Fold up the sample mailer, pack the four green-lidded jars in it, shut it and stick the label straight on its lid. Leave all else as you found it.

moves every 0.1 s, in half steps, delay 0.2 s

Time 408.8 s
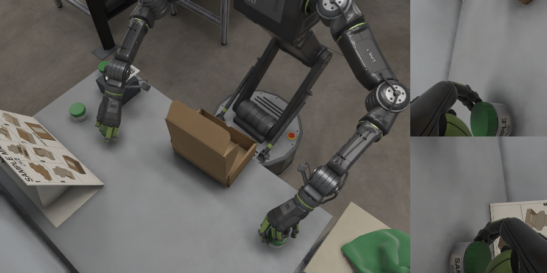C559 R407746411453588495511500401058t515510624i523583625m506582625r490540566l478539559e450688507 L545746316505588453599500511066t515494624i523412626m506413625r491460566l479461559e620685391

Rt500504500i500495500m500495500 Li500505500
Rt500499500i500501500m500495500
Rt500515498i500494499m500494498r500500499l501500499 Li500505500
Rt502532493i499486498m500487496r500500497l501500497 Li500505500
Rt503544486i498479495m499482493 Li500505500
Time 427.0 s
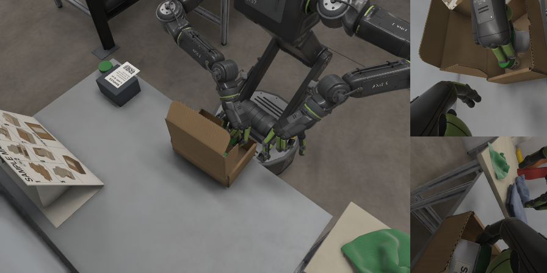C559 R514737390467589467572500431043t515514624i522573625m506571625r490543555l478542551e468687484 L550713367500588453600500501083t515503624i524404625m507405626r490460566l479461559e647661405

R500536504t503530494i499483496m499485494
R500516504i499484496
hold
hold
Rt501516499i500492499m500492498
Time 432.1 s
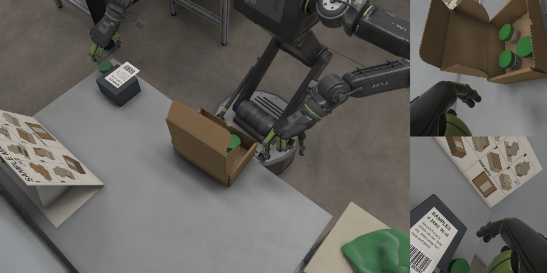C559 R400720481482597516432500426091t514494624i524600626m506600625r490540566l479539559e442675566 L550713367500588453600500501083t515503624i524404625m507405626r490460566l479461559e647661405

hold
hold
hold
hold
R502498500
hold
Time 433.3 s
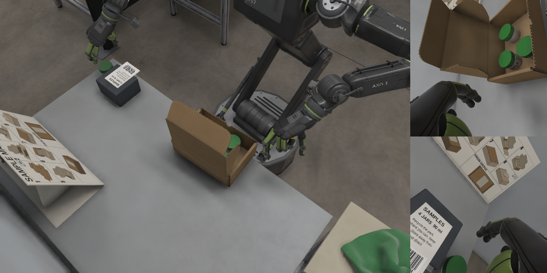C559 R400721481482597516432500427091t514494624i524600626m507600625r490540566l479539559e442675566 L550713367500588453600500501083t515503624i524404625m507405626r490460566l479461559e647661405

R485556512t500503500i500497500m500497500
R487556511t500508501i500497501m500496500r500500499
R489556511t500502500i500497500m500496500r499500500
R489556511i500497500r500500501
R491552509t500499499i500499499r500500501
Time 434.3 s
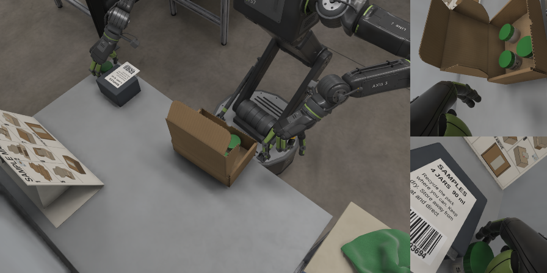C559 R394746485483597516432500427069t515507625i524592626m506589625r490540565l479539558e444683566 L550713367501588453600500501083t515503624i524404625m507405626r490460566l479461559e647661405

Ri500497500m500495500
Rt500504500i500495500m500495500
Rt500505500i500495500m500495500
Ri500496500m500495500
Rt500504500i500495500m500495500
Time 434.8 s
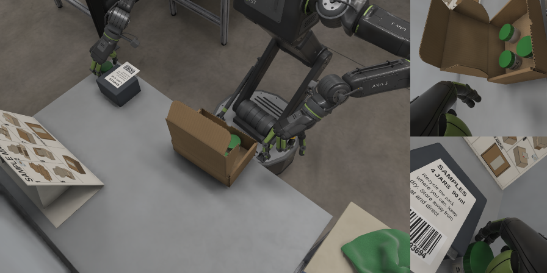C559 R394746485483597516432500427064t515507624i524588625m506584625r490540566l479539560e444683566 L550713367501588453600500501083t515503624i524404625m507405626r490460566l479461559e647661405

Rt500504500i500495500m500495500
Rt500504500i500495500m500495500
Rt500499500i500495500m500498500
Ri500495500m500500499
Ri500495500
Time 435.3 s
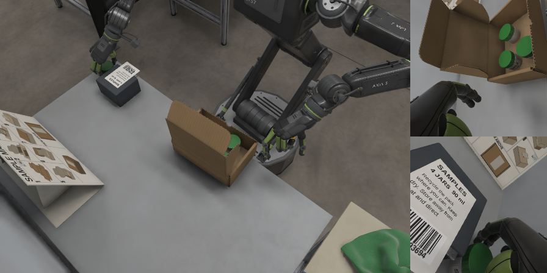C559 R394746485483597516432500427052t515512624i524580625m506577626r490540566l479539560e444683566 L550713367501588453600500501083t515503624i524404625m507405626r490460566l479461559e647661405

Ri500495500
Rt500508500i500497500m500497500
Rt501525496i499490498m500490498r500500498l500500498
Rt503540490i498483496m500483495r500500497l501500497
Rt504543487i498479494m500481493r500500497
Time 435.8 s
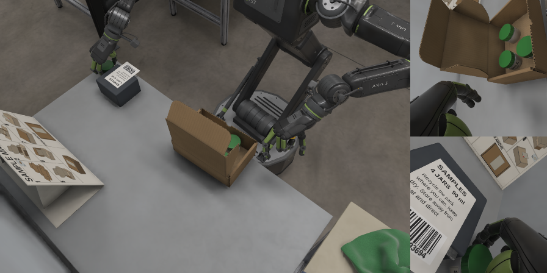C559 R394746485483597516432500427050t515511625i524576626m506576625r490540566l479539560e444683566 L550713367500588453600500501083t515503624i524404625m507405626r490460566l479461559e647661405

R500492502t504543487i497476494m499478493r500500497l501501497
R500454502r500500497
R500412500t504543486r500500497l500500498e495464507
R502392500i498477494r500500497l500500498
R504394500
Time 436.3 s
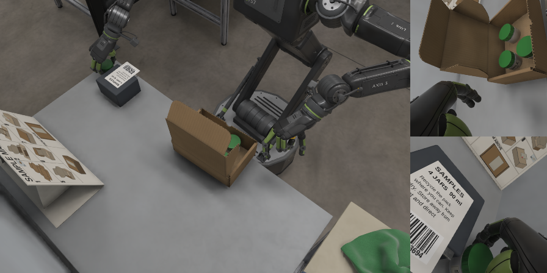C559 R393739485482597516432500427046t515514625i523575625m505575625r490540561l479540555e443679567 L550713367501588453600500501083t515503624i524404625m507405626r490460566l479461559e647660405

R517408490500494500500r500501497l500501498
R534426478500488500500
R556450462500478500500t503536490i498481495m501483494l500501498
R575472450500470500500t502531492i498483496m501485495r499501498
R586480443500468500500
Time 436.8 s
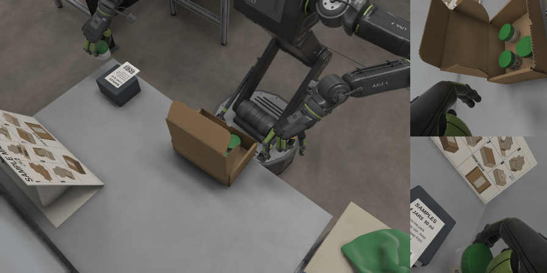C559 R399715482481597515437499422046t515514625i524575625m505575625r490541558l479540553e442673567 L550713367501588453600500501083t515503624i524404625m507405626r490460566l479461559e647660405

R586482441500466500500m500485496r500501499l500501499e491498473
R584490443500466498500t503534491i498482496m500484495r500502499e490496467
R586500443500464498500t503538489i498480495m500482494
R584502443500464500500t504542487i497478494m499480493
R584502443500464500500t504544486i497477494m499479493
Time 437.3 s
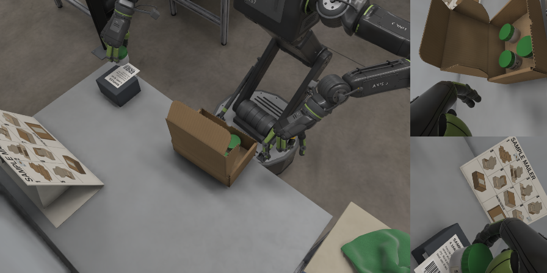C559 R422711465477597508465500407047t515513624i524575625m506575625r490543556l478542551e440673559 L550713367500588453600500502083t515503624i524404625m507405626r490460566l479461559e647660405

R584504443500462498500
R584504441500462498500
R584502443498464500500e496502442
R584502443498464500500t503537490i497481495m500483494e498502442
R583502443500462498500t503534492i498482496m500484495
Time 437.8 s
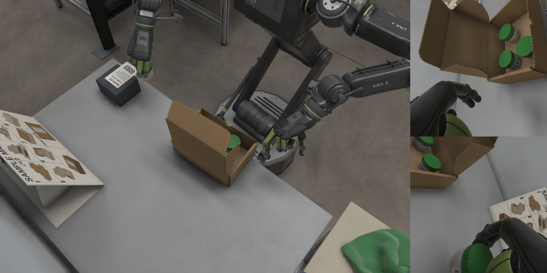C559 R445712448476597500499500400046t515514624i524575625m506575625r490543556l478542551e439676544 L550713367501588453600500502083t515503624i524404625m507405626r490460566l479461559e647660405

R583502443500462498500t503532492i498483496m500485495
R583504443498464500500t503534492i498482496m500484495
R583506443498466500500t504538489i497480495m500482494
R582508441500466500500t504542487i497478494m500480493
R582510441500468500500t504544486i497477494m500479493
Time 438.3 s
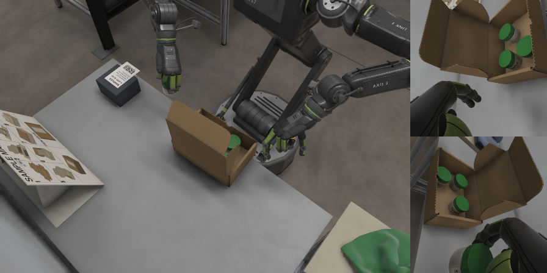C559 R469714432477597492534500406047t515513624i524575625m506575625r490543556l478542551e441678524 L550713367500588453600500501083t515503624i524404625m507405626r490460566l479461559e647660405

R580514441498468498500e528506425
R576518440498468498500
R568526441498468500500
R558538442498472500500
R531560454500484498500
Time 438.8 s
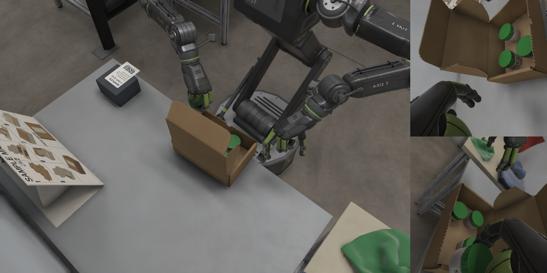C559 R491719414481597485562500421046t516514624i523575625m506575625r490543556l478542551e450681503 L550713367501588453600500502083t515503624i524404625m507405626r490460566l479461559e647660405

R505580471500494498500
R493574489
R494558501
R498552504t503541488i498479495m500481494
R500548502t502533492i498483496m500485495
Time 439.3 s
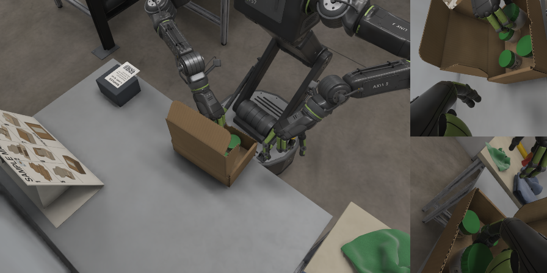C559 R496737404483597484570500428046t516514624i523575625m506575625r490543556l478542551e457691498 L550713367500588453600500501083t515503624i524404625m507405626r490460566l479461559e647660405

R502526502t502532492
R500506502
Rt502534492i498482496m500484495
R498498504t502538490i498480495m500482494
Rt503542487i498478494m500480493
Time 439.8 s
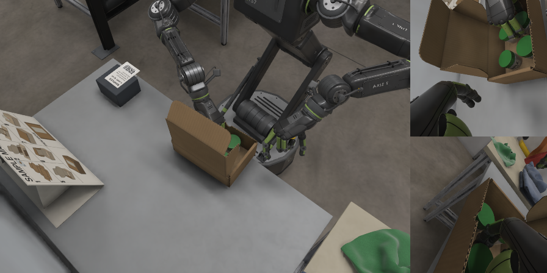C559 R496745404483597483570500428047t516513624i523575625m506575625r490543556l478542551e458694498 L550713366500588453600500501083t515503624i524404625m507405626r490460566l479461559e647660405

Rt503544486i498477494m500479492
hold
R498496504
Rt503541488i497479495m500480493
Rt503533492i497483496m500484495
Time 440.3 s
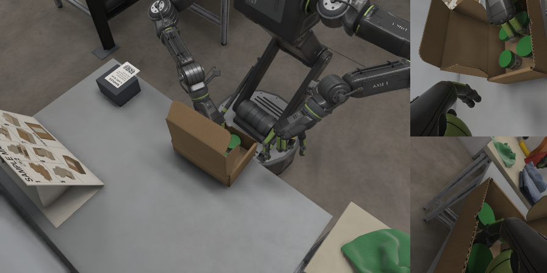C559 R496745405483597483569500428046t515514624i525575625m506575625r490543556l478542551e458694498 L550713367500588453600500501083t515503624i524404625m507405626r490460566l479461559e647660405

R500498502t503532492i497484496m500485495
hold
Rt501517498i499492499m500492498
Rt499500500i501500500m500499500
Rt500498500i500502500m500502500
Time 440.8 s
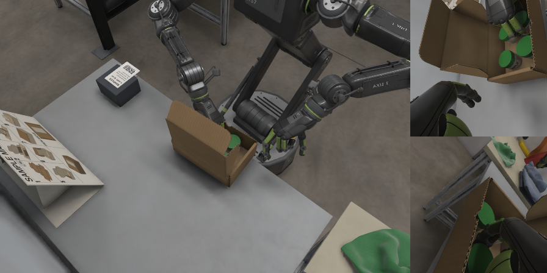C559 R496745405483597483569500428047t515513624i524575625m507575625r490543556l478542551e458694498 L550713367500588453600500501083t515503624i524404625m507405626r490460566l479461559e647660405

Rt500497500i500504500m500504500
Rt500492500i499510500m500510500r500499502l500499501
Rt500489500i499514500m500515500r500498506l501497503
Rt500494500i500510500m500510500r500499504l500499504
Rt501499500r500497504l500499503
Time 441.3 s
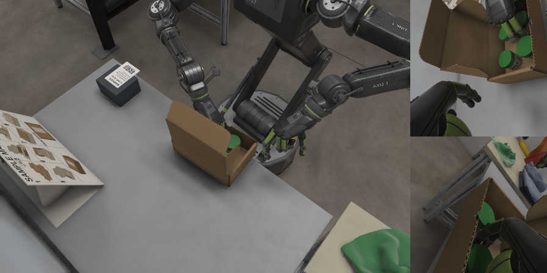C559 R496745405483597483569500428067t514504625i524585626m507586625r490542558l478541552e458694498 L550713367500588453600500501083t515503624i524404625m507405626r490460566l479461559e647660405

Rr500499505l500501504
Rt500502500l501499504
R503480506r500501503l501499504e494486499
R507448513r500500502e486470499
R512428523t500499500
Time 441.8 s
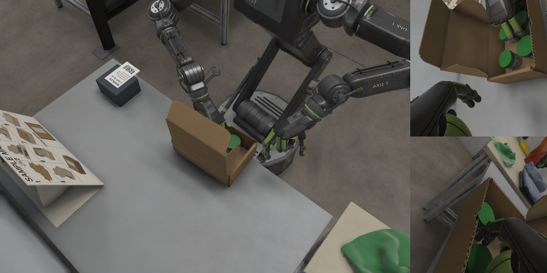C559 R496743405483597483569500428072t515503624i524590626m507590625r490540565l479539558e457693498 L550713367500588453600500501083t515503624i524404625m507405626r490460566l479461559e647660405

R513424531
R512426535i499502500m500502500
R512426535t500499500
R504444536498506504500m500501500
R489470533497518508500
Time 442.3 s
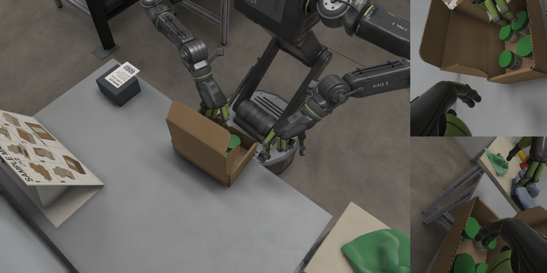C559 R500724413483597483569500428074t515503624i523591626m507591625r490540566l479539559e452684501 L550713367500588453600500501083t515503624i524404625m507405626r490460566l479461559e647660405

R477490531495526511500
R475496529493528513500
R477494529491528513500t500503500m500498500
R475494529493528513500t500507500i500497500m500496500r500501498l500501498
R475494529493528513500t501500500i500499500m499500500r500501500l500500501
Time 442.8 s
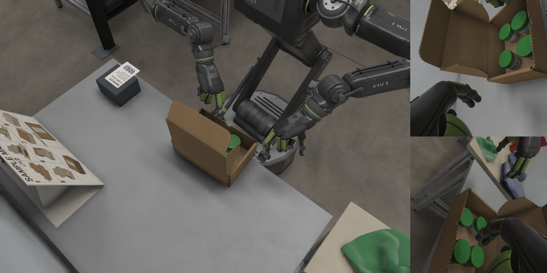C559 R494719420469594483551501414074t515503624i523592626m507591625r490540566l479539559e448682507 L550713367500588453600500501083t515503624i524404625m507405626r490460566l479461559e647660405

R473494529494528515500t500498500m500501500r500500501l500500501
R467494530493524513500t500495500i500503500m500504500e492494515
R453492529495522509500
R439492531498520504500t500495500i500505500m500505500
R427492532500516502500
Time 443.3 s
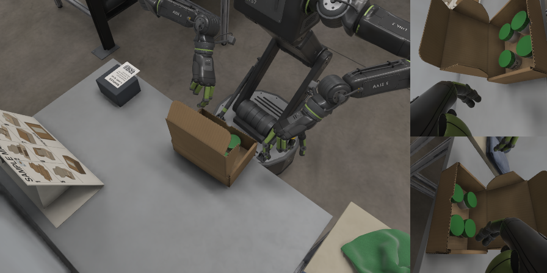C559 R484718428456589486529500404075t515502625i523592626m506592625r490540566l479539560e445681513 L550713367500588453600500501083t515503624i524404625m507405626r490460566l479461559e647660405

R438494527500510500500
R471496513500504500500t500499500
hold
hold
hold
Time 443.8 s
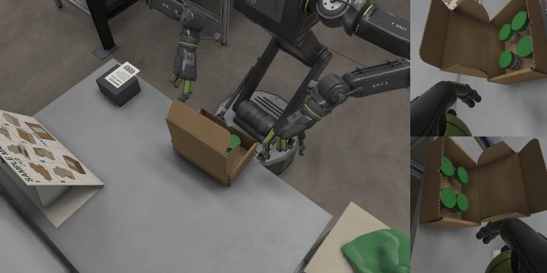C559 R472717433454588490521500402083t515498625i523596626m506596625r490540566l479539560e442681521 L550713367500588453600500501083t515503624i524404625m507405626r490460566l479461559e647660405

Lt500501500i500498500m500499500
Lt500509499i499489497m499493498r500501505l500500502
Lt498520494i498478490m499482493r498491529l500500517
Lt498526487i498473485m498477490r496456547l497481540
Lt500524484i498481488m498478488r496420535l492439539
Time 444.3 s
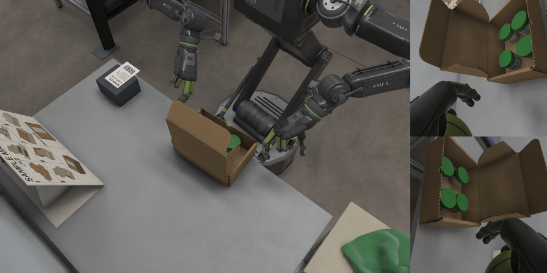C559 R472717433454588490521500402083t515498625i523596626m506596625r490540566l479539560e442680521 L550713367500588453600500501096t515512623i523393622m506397623r490460576l479462564e647660405

Lt499514489i499487491m499482489r498424511l490419510
Lt502507493r502452491l491438487
Lt501502497m500494496r502481491l499474483
Lr501492495l501491490
R500498504499506494500t500502500m500499500r500500499 L496490500506496503500t500497502i500502501m499500500r500502502l502498498
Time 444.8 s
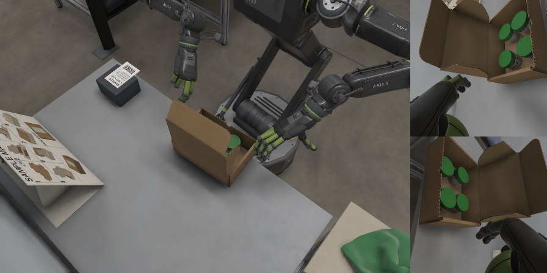C559 R472717433454588490521500402083t515498625i523596626m506596625r490540566l479539560e442680521 L550713367500588453600500501096t515536607i521371608m504371609r487373607l468381590e647660405

R502500504496516482500t500510501i500496500m500495500r500500498l500500498 L489478493517490510500t500493505i500506504m500503502
R504502504493522475500t500504500i500499500m500498500r500500499l500500499 L485468490526488515500t500497503i500506505m500505504r500504504
R504502504493522473500t501516501i500492501m500491500r500500498l500500498 L483466490528486517500t500497504m500505504r500504504l501503503
R504504504493522473500t500499500i501500500m500499500r500500501l501500501 L483464490528486517500t500492507i500511508m500511509r500510508l502509509
R504504504493524475500t500509500i500495500m500494500r500500499l501500500 L483466490528486517500t500490507i500505504m500511509r500506504
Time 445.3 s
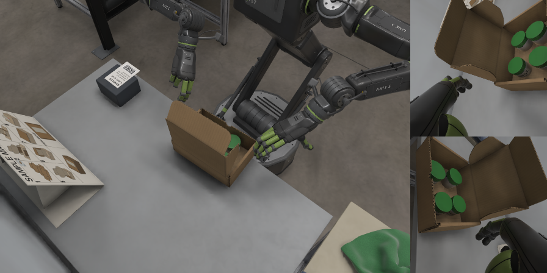C559 R473718433468595492506494400071t515506625i523593626m506592625r490540565l478539559e443684523 L547708365495595469599509511096t515532611i521376612m504374612r487375610l470379588e646662403

R504504504493524475500t499495499i500500499m500499500r500500502l500500501 L483466490528486519500t500491505i500512508m500512508r500512508l501510508
R504502504493524473500t500497499i500498499m500499500r500500501 L485466488528486519500t500494503i500504503m500505503r500505503l500505504
R505502506493522473500i500502500m500499500l500500501e503514512 L485468488528486517500t500496502i500512507m500511505r500512506l500509506
R507504505493522473500t500505499i500498500m500496499r500500499l501500500 L483468490528486517500t500496503i500506504m500504503r500506503l500505504
R505504506493524473500t500503500i500495500m500497500r499500500 L483468490526486517500t500493504i500513504m500511503r500511503l500509505
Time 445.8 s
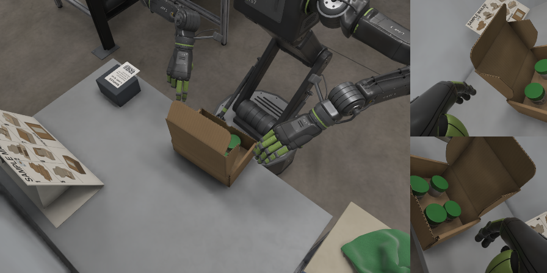C559 R476720433492599491482490402068t515506625i524589625m506588625r490540566l478539559e444689526 L542700362481598494594520528096t515519619i521388621m504389622r488388619l472392599e643664401

R505506506493524475500t500511500i500493500m500495500r500500499l500500499 L485470490526486517500t500493504i500506502m500504501r500503501l500503502
R505504506493522475500t500501500i500497500m500498500r500500501l500500501 L485470490528486517500t500486504i500510501m500511501r500511500l500506503
R505504506493522473500t500506500i500498500m500497500r500501500l500501500 L485468490528486517500t500488502m500506500r500505500
R505506506493524473500t501511499i500494500m500494499r500500497l500501498 L479470496524486516500t500491501i500507499m500511500r500511500l500505502
R505506506493524473500t500502500i500499500m500499500r499500500l501500500 L468474505520484514500i500501499m500505500r500505500l500501501
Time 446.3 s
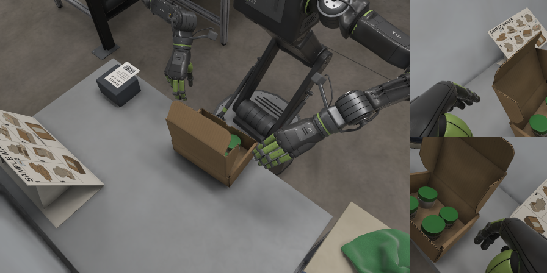C559 R478721434515598484459492409055t515513624i524584626m506582625r490540566l479539560e445695530 L537692359465592516585524547086t515505625i521406626m504402625r488402621l472402605e640666398

R505506506493522473500t500508499i500495500m500495500r500500499l500500499 L448478520509480509500t500496500i500502500m500505500r500505500l500501501
R505506506493522475500t499494500i500498500m500500501r500500502l500500501 L426482538496478502500t500496500i500501500l501504502e463510476
R505506506493524475500t499500500i500499500l500500501 L413484551490476499500t500493501i500504500m500502500
R507506505493524473500t500496500i500498500m500499500 L409484554488474499500t500498500i500501500
R500510484496518478500m500499500e510516495 L409492554490478501500t500492500i500503500m500503500
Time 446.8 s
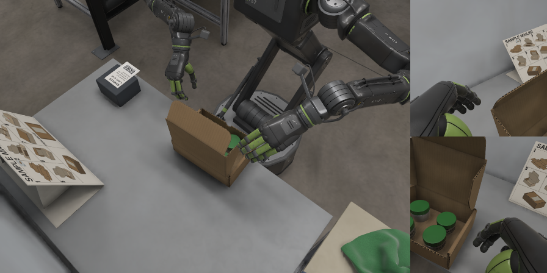C559 R480723434535590472438500421046t515518624i524579626m506578625r490540566l478540559e448702535 L520686365456589513573527563073t515497625i521409626m504409625r488409622l472406607e631669393

R489518449499508488500e510510463 L413502553494488501500t500502499i500499500m499500500
R490526425500502496500e516512440 L417514553498494500500m500499500
R502534419e521514433 L417520555
R510534441e521514448 L436516545
R507526475 L472506523
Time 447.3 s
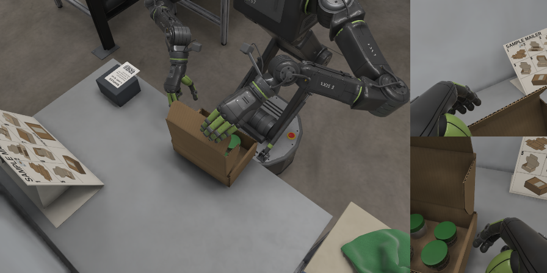C559 R479729419543585468432506427046t515517624i524577626m506577625r490540566l479539560e452706525 L496688379455589503565530569072t515497624i521410626m504409625r488409622l473407608e607676385

R506520497
R506524503
R506526503i500502500
R504526502
Rt499499501
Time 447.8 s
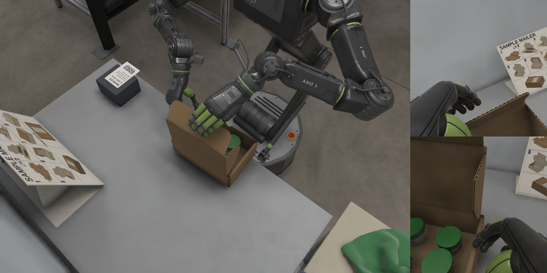C559 R480733416542584466432504427045t516517624i525576625m506577625r490540566l479539560e454708522 L492689382455589503565531569073t515497624i521410626m504409625r488409622l473407608e603677385

R506526501
Rt498500501i498502501
Ri498503501
hold
Rt498500501 L502500498
Ri498504501 L502500496
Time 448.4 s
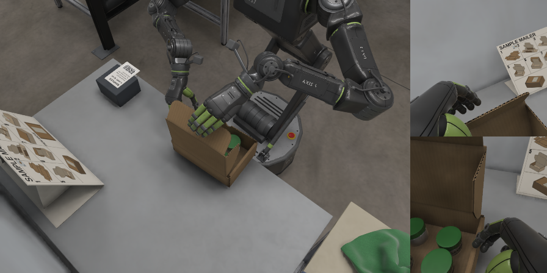C559 R480733416542584466432504426045t516516624i524576625m506577625r490540566l479539560e454708522 L492689382455589503565531569073t515497624i521410626m504409625r488409622l473407608e603677385

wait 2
Rt498499500i499504500
Ri499505500 L500502502
L496516519
L492532537
Ri499505501 L507530548500502500500
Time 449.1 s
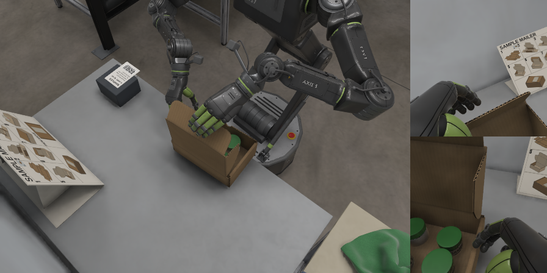C559 R480732416543584466433505426045t515517625i524576625m506577625r490540566l479539560e454707522 L493690383455589503565531569073t515497624i521410626m504409625r488409622l473407608e603678385

L528520551
Ri499506501 L540514552507500493500
L539516550517500486500m500501500
L537520546522500482500
L535526545524500481500
